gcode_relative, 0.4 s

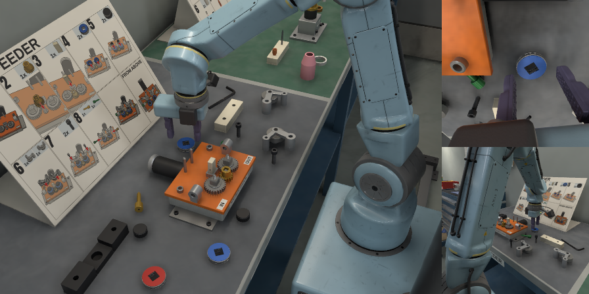R 456 82 39, -1 0 -100, 98 22 -1, 48. Camera 63 773 698, 33 -68 -66, -91 -41 -3

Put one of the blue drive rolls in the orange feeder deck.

G91 G1 X0.6 Y-0.1 Z-1.9 A-0.3 B-0.2 C0.5 S48.0
